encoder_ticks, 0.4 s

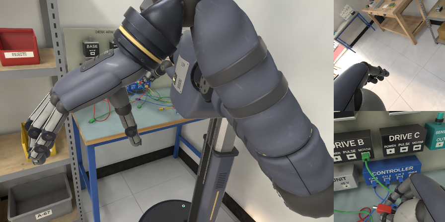R joints -37 -1 72 134 31 -63 62, 172 -590 177, 63 -9 -77, -14 -99 -1, 2, tips 15 35 124, 16 59 126, 7 44 66, -10 42 58, -21 41 53. L joints 4 83 44 112 88 -102 17, 389 470 482, 0 0 -100, -100 0 0, 96, tips 15 12 123, 21 -106 124, 4 -106 125, -13 -107 122, -28 -104 102. Torso joints 794. Base. Camera 360 731 666, -24 -86 -46, -97 22 9
1628,2037,2866,3569,2405,1332,2755,2,15,35,124,16,59,126,7,44,66,-10,42,58,-21,41,53,2095,2989,2545,3318,3051,887,2240,96,15,12,123,21,-106,124,4,-106,125,-13,-107,122,-28,-104,102,794,0,0,2048

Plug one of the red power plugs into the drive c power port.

1760,2062,2849,3600,2156,1173,2901,0,17,46,121,18,48,122,7,44,64,-10,43,57,-21,41,52,2095,2989,2545,3318,3051,887,2240,96,15,12,123,21,-106,124,4,-106,125,-13,-107,122,-28,-104,102,794,0,0,2048
